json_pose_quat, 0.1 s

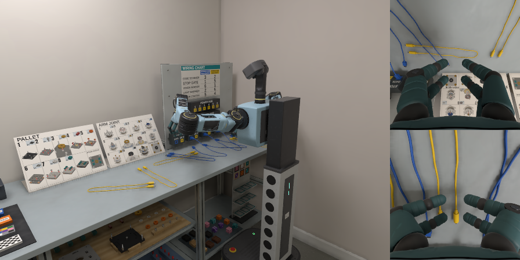R 458 -317 31, -4 0 -100, -5 100 0, 26, tips 19 -21 109, 19 21 109, -19 22 109, -19 -21 109. L 424 341 206, 27 0 -96, 0 100 0, 24, tips 19 20 131, 19 -20 131, -19 -20 131, -19 20 131. Base. Camera -796 1302 626, 71 -65 -25, -68 -73 -2
{"right": {"position": [0.458, -0.317, 0.031], "rotation": [0.018, 0.025, -1.000, 0.002], "gripper": 0.026, "thumb": [0.019, -0.021, 0.109], "index": [0.019, 0.021, 0.109], "middle": [-0.019, 0.022, 0.109], "ring": [-0.019, -0.021, 0.109]}, "left": {"position": [0.424, 0.341, 0.206], "rotation": [0.137, 0.001, 0.991, 0.002], "gripper": 0.024, "thumb": [0.019, 0.020, 0.131], "index": [0.019, -0.020, 0.131], "middle": [-0.019, -0.020, 0.131], "ring": [-0.019, 0.020, 0.131]}, "base": [0.000, 0.000, 0.000]}

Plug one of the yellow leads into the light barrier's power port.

{"right": {"position": [0.459, -0.317, 0.031], "gripper": 0.023, "thumb": [0.019, -0.020, 0.109], "index": [0.019, 0.020, 0.109], "middle": [-0.019, 0.020, 0.109], "ring": [-0.019, -0.020, 0.109]}, "left": {"middle": [-0.019, -0.021, 0.131]}}
